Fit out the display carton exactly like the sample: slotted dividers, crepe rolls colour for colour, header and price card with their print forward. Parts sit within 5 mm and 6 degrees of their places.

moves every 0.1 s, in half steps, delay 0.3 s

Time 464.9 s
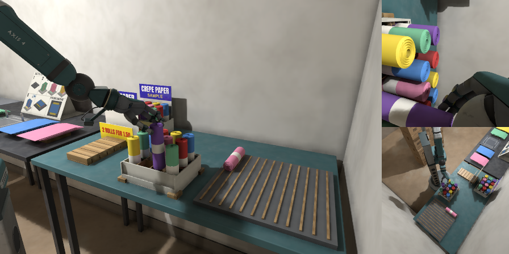C518 R474557426573562470542495591033t515522624i521570625m504571625e364464392

R498512499
R500512500
R500510500
R500512500
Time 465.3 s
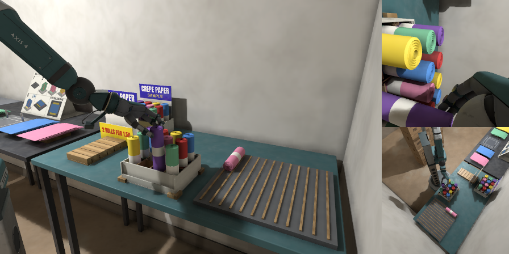C518 R474560426573562470542495591033t515522624i521570625m504571625e366465393

R500512500
R500512500
R500512500
R500512500
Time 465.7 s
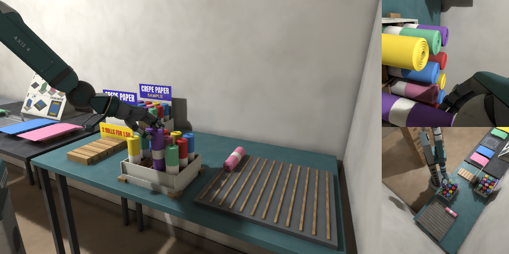C518 R474562426573561470542495591033t515522624i521570625m504571625e367465393

R500512500
R500512500
R498512499
R498512499
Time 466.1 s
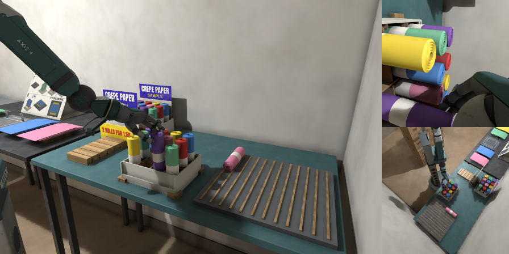C518 R474565426573561470542495591033t515522624i521570625m504571625e370466394

R500510500
hold
hold
hold
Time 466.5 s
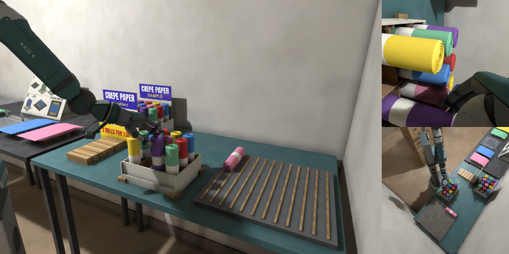C518 R473567426573562470542495591033t515522624i521570625m504571625e371466395

R500500500t502516496i500491498m500494498
R500504500t502513498i500493499m500495499
R502506501t501510498i500494499m500496499
R502508501t501509498i500495499
R501506503t500507499i500496499m500497499
R499506502t500506499
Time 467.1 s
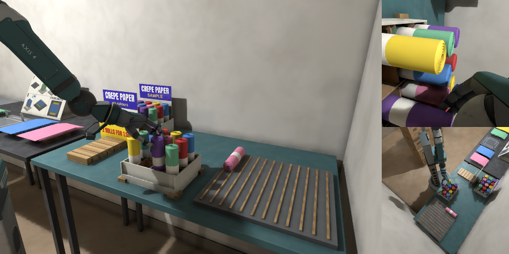C518 R474568426573561470542495591033t516522624i521570625m504571625e372467395

R500504500i500497499
Rt500506499
R500500500t500505499m500498499
hold
